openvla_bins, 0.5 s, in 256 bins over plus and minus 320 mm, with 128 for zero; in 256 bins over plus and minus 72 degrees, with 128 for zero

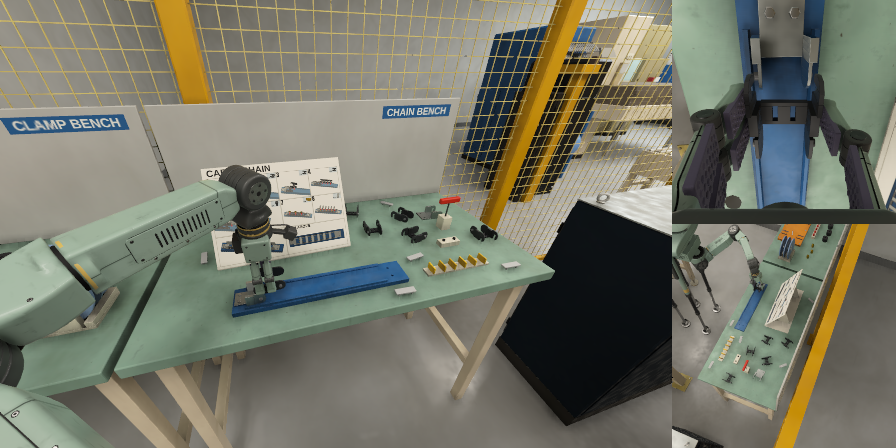R -172 127 596, -3 79 62, -25 -61 76, 55. Base. Head -20 31. Camera 502, 0 -85 -52

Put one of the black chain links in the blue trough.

127 130 130 128 128 128 97 128 128 128 128 128
